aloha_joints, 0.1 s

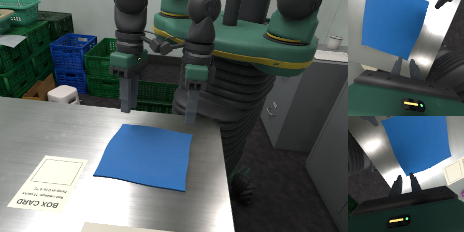R joints -7 34 14 117 -17 24 -73, 455 -66 66, 10 4 -99, 95 28 11, 25. L joints -19 27 4 130 -22 20 -15, 387 85 63, 10 6 -99, -84 -53 -11, 25. Torso joints 617. Camera 863 339 407, -71 -45 -54, -58 81 8
[-0.333, 0.478, 0.074, 2.274, -0.379, 0.341, -0.258, 0.23, -0.116, 0.590, 0.237, 2.043, -0.301, 0.424, -1.278, 0.23, 0.617]

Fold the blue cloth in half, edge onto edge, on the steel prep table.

[-0.388, 0.518, 0.055, 2.276, -0.425, 0.301, -0.251, 0.23, -0.095, 0.630, 0.260, 2.060, -0.361, 0.370, -1.373, 0.23, 0.617]
